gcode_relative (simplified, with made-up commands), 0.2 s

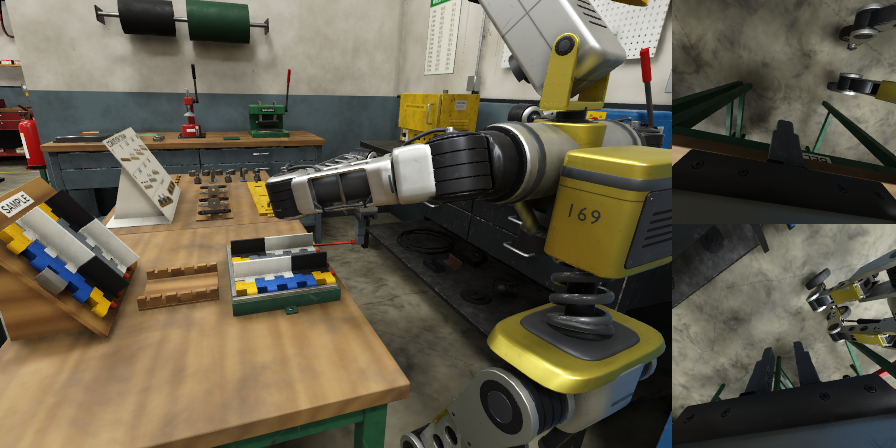R 291 -215 153, 0 0 -100, -91 41 0, 28. L 438 152 40, 0 0 -100, -99 13 0, 0. Base. Camera -355 612 412, 85 -41 -34, -43 -90 2

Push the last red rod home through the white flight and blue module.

T2 G91 G1 X0.6 Y5.2 Z1.1
